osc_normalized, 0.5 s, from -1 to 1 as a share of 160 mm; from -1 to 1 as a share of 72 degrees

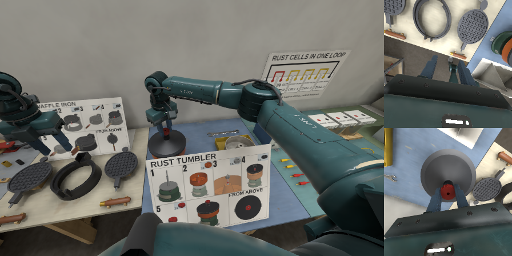R 552 -35 230, 1 0 -100, -52 85 -1, 31. L 499 306 286, 0 0 -100, -1 -100 0, 50. Base. Head -16 41. Camera 110 -23 618, 73 -21 -66, -27 -96 0

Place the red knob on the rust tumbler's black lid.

[-0.002, 0.000, -0.025, 0.000, 0.000, 0.000, 1.00, 0.000, 0.000, 0.000, 0.000, 0.000, 0.000, 0.09, 0.000, 0.000, 0.000, 0.000, 0.000]
